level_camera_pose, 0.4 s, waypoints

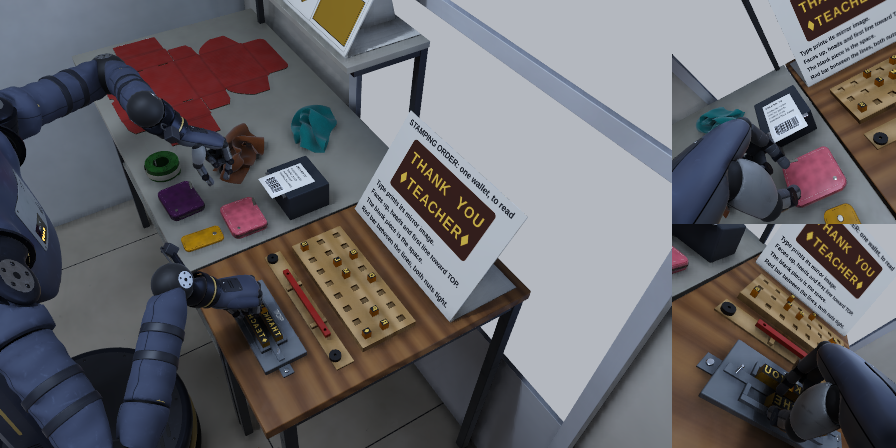R -180 1018 709, 9 99 5, 88 -11 47, 7, tips 16 31 125, 16 61 126, 7 45 63, -10 43 56, -22 42 51. L -264 919 1001, 12 97 -21, -87 0 -50, 11, tips 15 -28 124, 15 -65 125, 6 -44 74, -10 -40 66, -22 -39 59. Camera 1061, 0 73 68, 100 0 0
R455755427509599505588489547007t500500500i500500500m500500500r500500500l500500500 L434730500512597479413500450011t500500500i500500500m500500500r500500500l500500500

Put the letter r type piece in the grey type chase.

R463749427509599505588489547011t500498500i499504500m500500504r500497504l500499503 Li500499500
